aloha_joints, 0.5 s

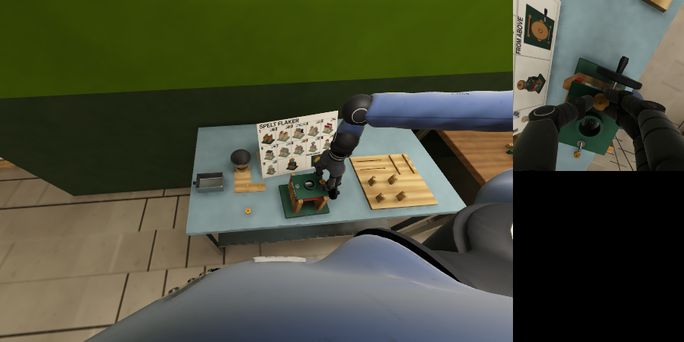R joints 76 70 -98 132 -77 -19 -44, 473 -389 167, 0 -1 -100, -97 -24 0, 15, tips 0 -19 176, 15 18 178, -15 20 178. Torso joints 919. Base. Camera 124 -24 888, 53 -11 -84, -20 -98 -1
[1.319, 1.227, -1.719, 2.308, -1.346, -0.328, -0.760, 0.10, 0.000, -0.019, 0.176, 0.015, 0.018, 0.178, -0.015, 0.020, 0.178, 0.919, 0.000, 0.000, 0.000]

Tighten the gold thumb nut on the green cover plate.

[1.323, 1.228, -1.729, 2.309, -1.335, -0.334, -0.652, 0.01, 0.000, -0.004, 0.169, 0.015, 0.005, 0.174, -0.015, 0.006, 0.173, 0.922, 0.000, 0.000, 0.000]
